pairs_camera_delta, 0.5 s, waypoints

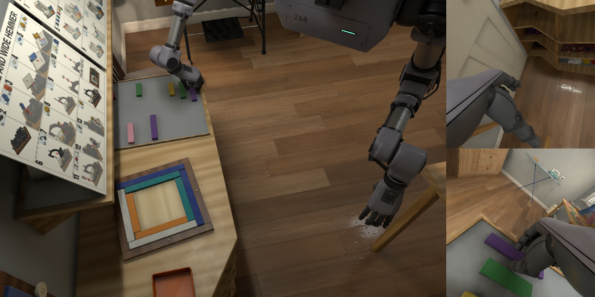R -133 -270 1474, 2 57 82, 98 -18 10, 22, tips 15 26 125, 22 63 126, 5 63 125, -11 40 66, -27 38 59. L 458 164 1046, 21 24 95, 43 -89 14, 96, tips 15 12 123, 26 -105 124, 5 -106 125, -16 -106 122, -40 -102 103. Base. Camera 1881, -3 -57 -82

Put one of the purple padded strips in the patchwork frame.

R: position x=-11 y=+16 z=-47 rotation rx=+0.2 ry=+0.4 rz=-0.2 grip=-15 thumb thumb_x=+1 thumb_y=+8 thumb_z=-2 index index_x=+0 index_y=-4 index_z=-1 middle middle_x=+0 middle_y=-2 middle_z=-1 ring ring_x=+0 ring_y=+1 ring_z=-5 little little_x=+0 little_y=+0 little_z=-3 | L: position x=+0 y=-1 z=+0 | base forward=+0 left=+0 turn_left=+0.0
